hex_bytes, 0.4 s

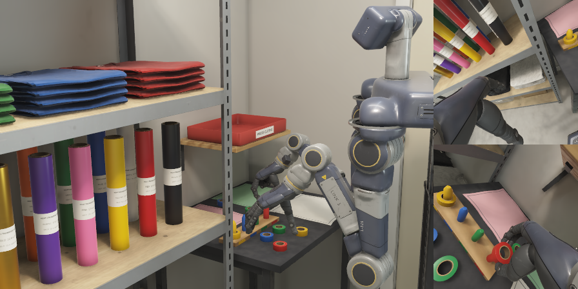R 169 634 1885, 0 100 0, -97 0 26, 39, tips 15 19 124, 24 73 126, 5 72 125, -10 43 55, -22 42 51. L 140 544 1357, 0 100 0, 97 0 -26, 96, tips 15 12 123, 21 -106 124, 4 -106 125, -13 -107 122, -28 -104 102. Base. Camera 1490, 0 22 97, 100 2 0

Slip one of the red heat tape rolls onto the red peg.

7FF7F48D9800800800BF2800800800800800800800800800800800800800800800800800800800800800000800800800800800800800800800800800800800800800800800800
